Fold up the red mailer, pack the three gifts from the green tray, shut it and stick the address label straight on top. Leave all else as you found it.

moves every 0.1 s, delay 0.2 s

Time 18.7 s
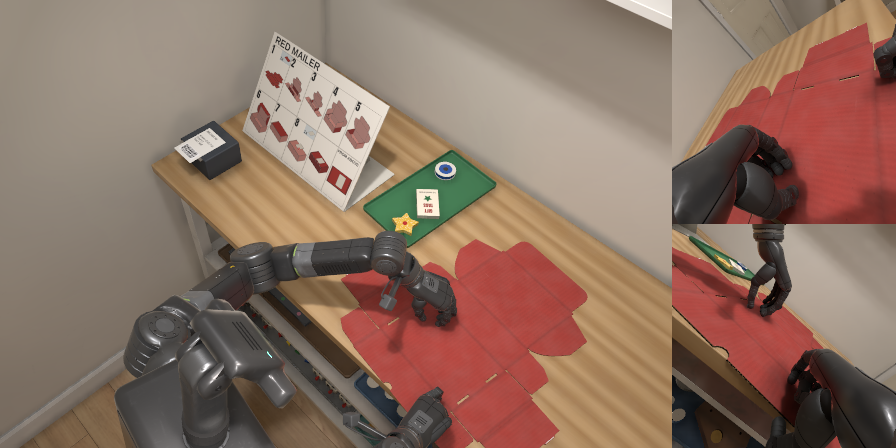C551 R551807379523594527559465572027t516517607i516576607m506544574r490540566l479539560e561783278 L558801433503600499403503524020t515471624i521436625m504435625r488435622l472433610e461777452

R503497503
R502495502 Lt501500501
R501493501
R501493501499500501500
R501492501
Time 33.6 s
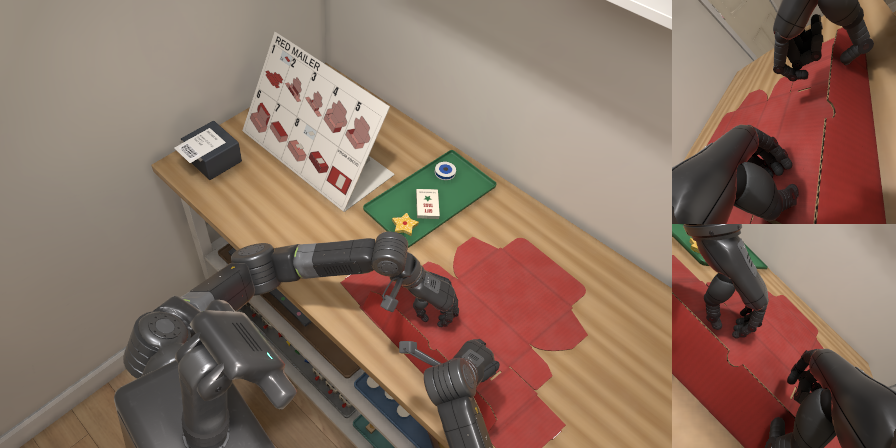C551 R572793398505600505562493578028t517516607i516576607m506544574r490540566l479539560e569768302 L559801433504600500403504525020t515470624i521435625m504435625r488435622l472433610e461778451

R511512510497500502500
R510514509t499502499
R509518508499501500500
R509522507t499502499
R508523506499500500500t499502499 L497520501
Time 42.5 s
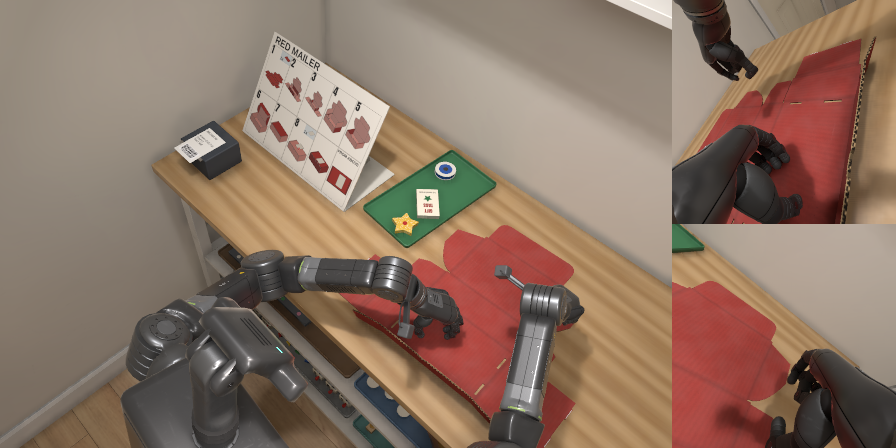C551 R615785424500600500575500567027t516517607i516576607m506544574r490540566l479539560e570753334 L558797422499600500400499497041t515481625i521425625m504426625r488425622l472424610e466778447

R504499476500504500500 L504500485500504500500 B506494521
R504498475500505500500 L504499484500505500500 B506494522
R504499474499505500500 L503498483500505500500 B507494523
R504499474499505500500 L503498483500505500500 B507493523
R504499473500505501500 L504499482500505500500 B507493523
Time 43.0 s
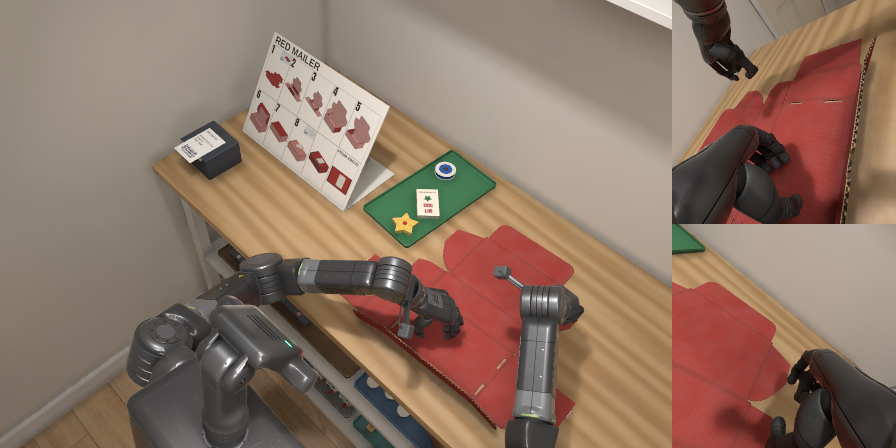C551 R615785424501600500575499567027t516517607i516576607m506544574r490540566l479539560e580757332 L558798422499600500400499497041t515481625i521425625m504426625r488425622l472424610e465778445

R505499472500505501500 L505499482500505500500 B507493523
R504498472500505500500e508501476 L504499482500505499500 B507493524
R504498473500505500500 L504499483500505499500 B507493525
R504499472499505500500 L504499483500505500500 B507493525
R504499473499504500500 L504498483500505500500 B507493524
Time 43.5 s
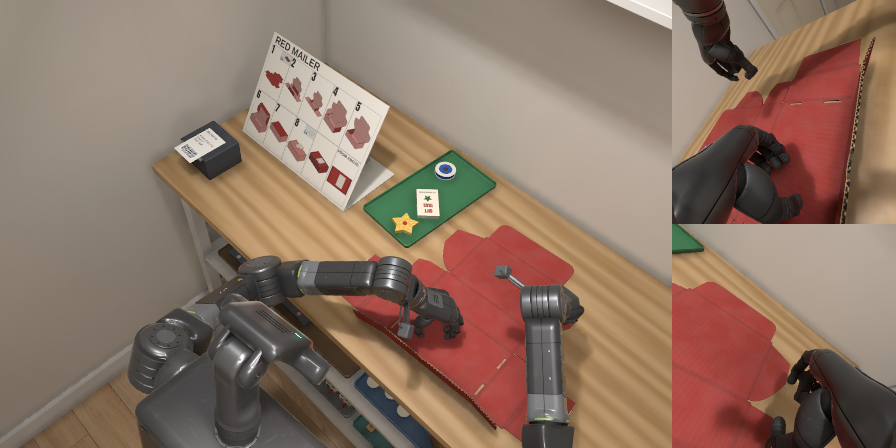C551 R615785424500600501575499566027t516517607i516576607m506544574r490540566l479539560e590758331 L558798422499600500400499497041t515481625i521425625m504426625r488425622l472424610e464779443

R504499474500504500500 L504499483500505500500 B507493523
R504498474500505500500 L504499483500504500500 B507493522
R504499475500505500500 L504499484500504500500e507497497 B507494522
R504499476499504500500 L503499485500504500500 B506494521
R502498478499504500500 L502498486500504499500 B506494520
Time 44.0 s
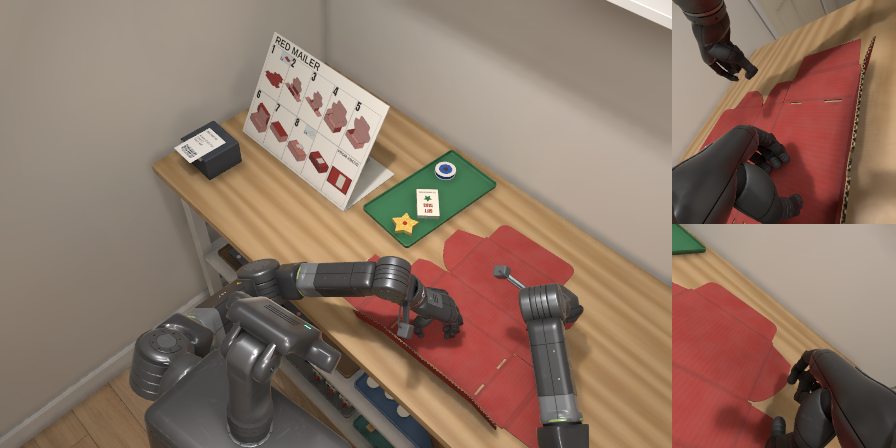C551 R615785424501600500574499567027t516517607i516576607m506544574r490540566l479539560e597759331 L558797422499600500400499497041t515481625i521425625m504426625r488425622l472424610e464779441

R502499479500504500500 L502499486500504500500 B505495518
R503499481500503500500 L503499487500504500500 B505495517
R502498482500503500500 L502499489500503500500 B504495516
R502498484500503500500 L502499490500503500500 B504496515
R502499485 L502499490500503500500 B504497512
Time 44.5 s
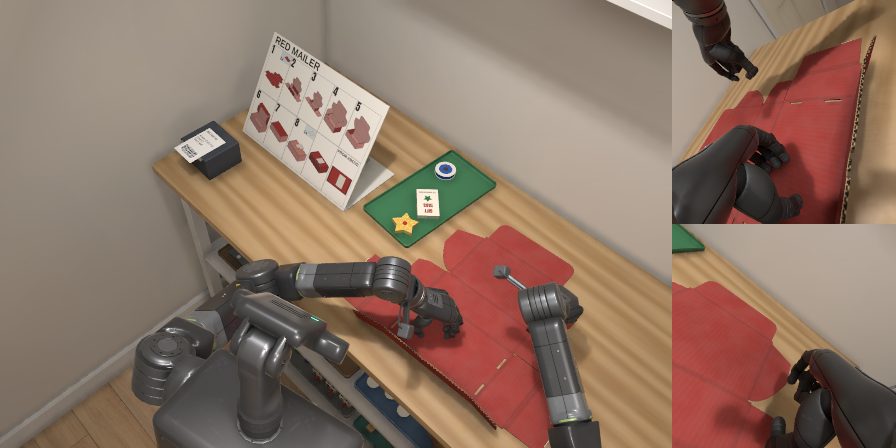C551 R614785424501600500574499567027t516517607i516576607m506544574r490540566l479539560e604760331 L558797422499600501400499497041t515481625i521425625m504426625r488425622l472424610e464778440

R501498488499502500500 L501498492 B504497510
R501499490 L501499494499502500500 B503497509
R501499492500502500500 L500499495 B502498507
R500498494 L499499496500501499500 B501499505
R499498497 L499498497
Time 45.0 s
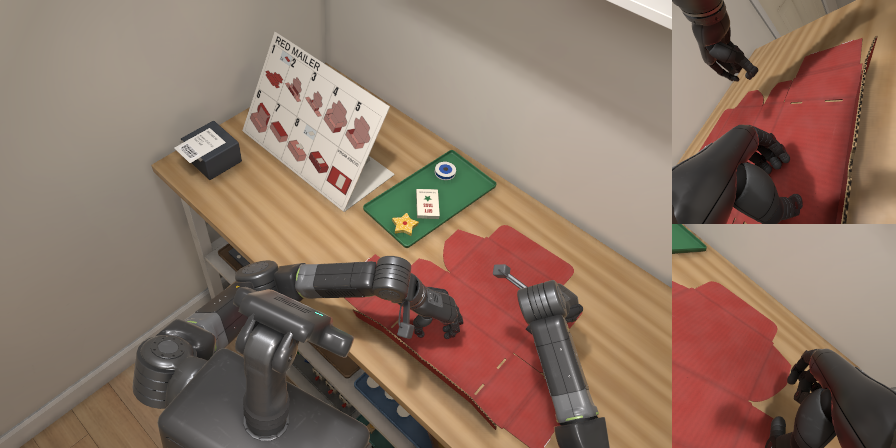C551 R614785424500600500574500567027t516517607i516576607m506544574r490540566l479539560e607760332 L558797423499600500400499497041t515481625i521425625m504426625r488425622l472424610e464778440

hold
hold
hold
L499501500
L499506500
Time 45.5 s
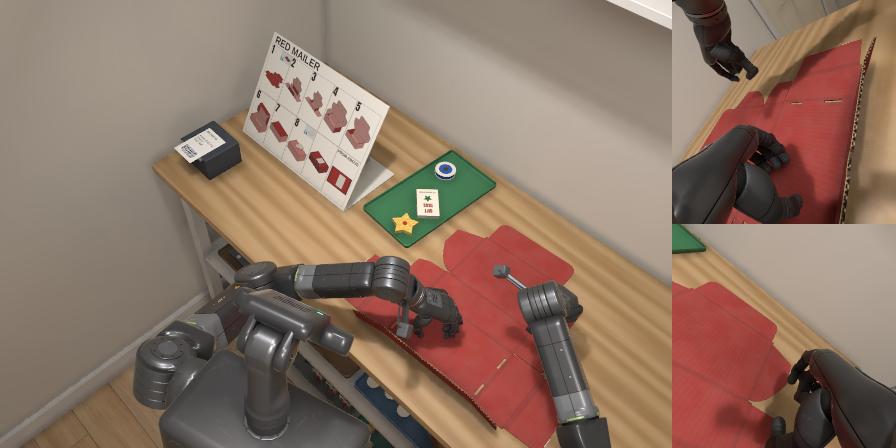C551 R614785424500600500574500567027t516517607i516576607m506544574r490540566l479539560e608759332 L558797422500600500400500497041t515481625i521425625m504426625r488425622l472424610e463779439

L498511500
L498513499
L499512499
L499511499
Ll500499500
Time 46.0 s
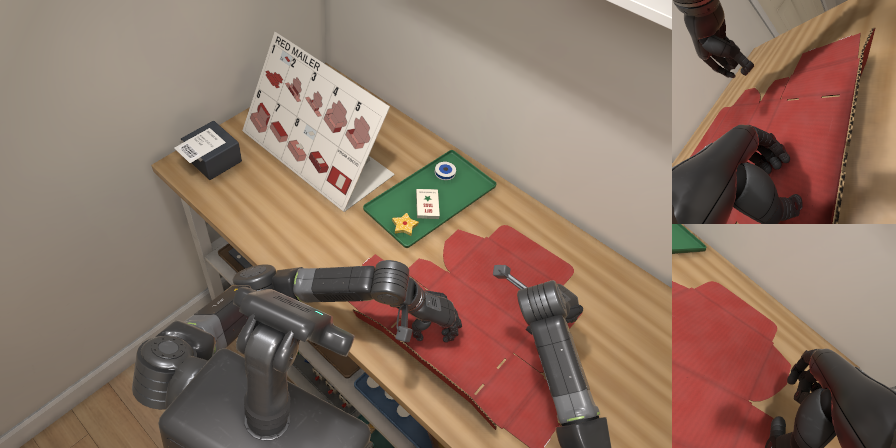C551 R614785424501600500574500567027t516517607i516576607m506544574r490540566l479539560e608760332 L558801422500600500400500497041t514482624i521425625m504426625r488425622l472424610e462781439

Lt501495500i500501500m500501500
Lt502490499i500504500m500502500
L498510500t502484497i500506499m500504499
R499498500 Lm500503499
L498509500t502487498
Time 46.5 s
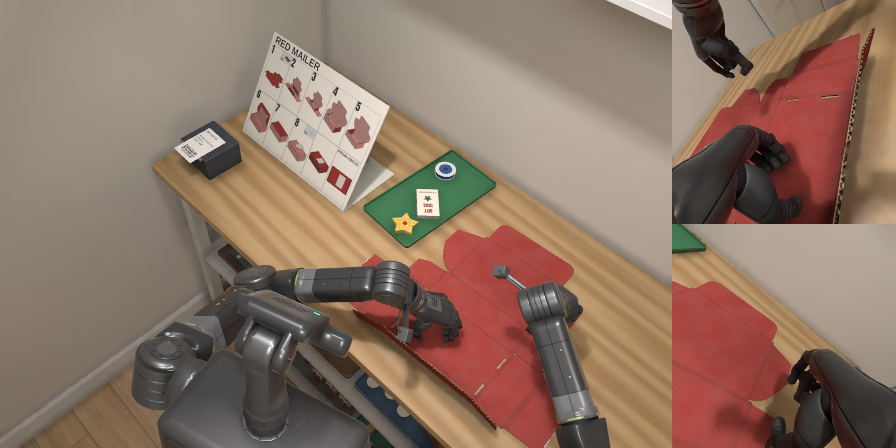C551 R614785424500600500574500567027t516517607i516576607m506544574r490540566l479539560e608760332 L558801422500600500400500497041t514482624i521426625m504427625r488425622l472423610e463781438

Lt501496500i500504500m500499500
Lt500504502i500501501m500498501
L496509500t500506502i500500501
Lt500508502m500498501
Lt500509502i500499501
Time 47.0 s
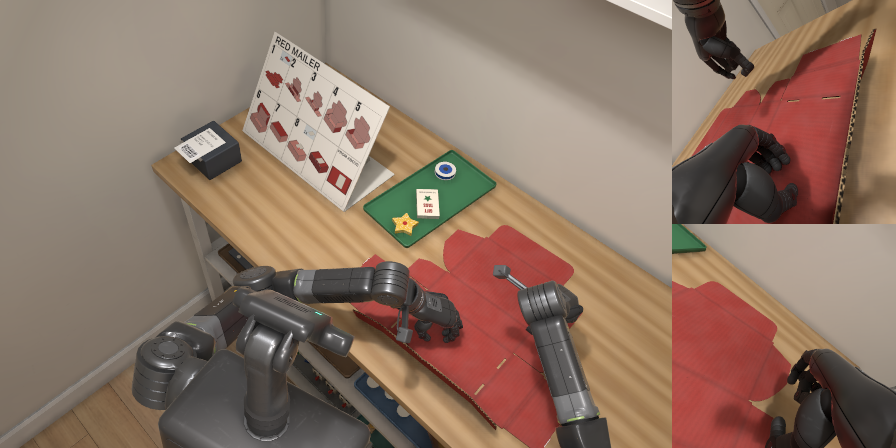C551 R614785424500600500574500567027t516517607i516576607m506544574r490540566l479539560e608760332 L559801422501600500400501497026t516469622i521428625m504428624r488425622l472423610e462781438

hold
Lt500510502
hold
R503501505 Li500498500m500498500
R510505512499501501500
R517510520498502503500
R523513526497503503500 Lt499510502
R526514529497503503500
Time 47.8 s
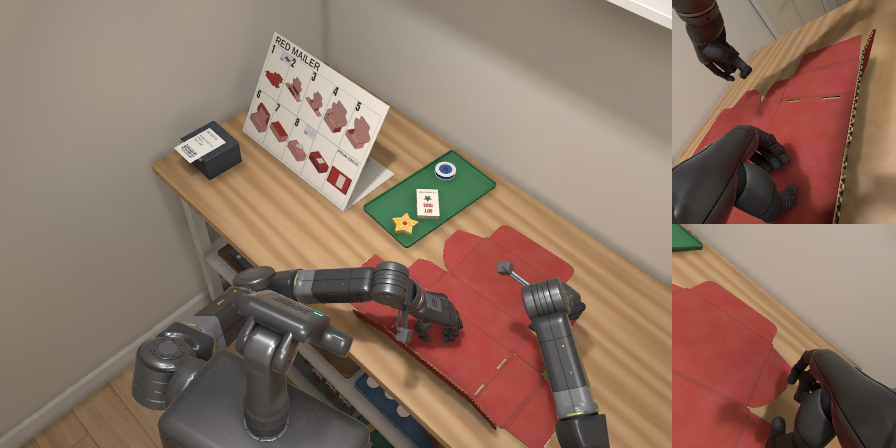C551 R619788428498600498575502566027t516517607i516576607m506544574r490540566l479539560e607760337 L559801422501600500400501497028t516470623i521428625m504427625r488425622l472423610e462781438

R527514530497503503500
R526516529498503503500 Li500498501
R525518528498503502500
R520519523498503501500
R515517518499502501500
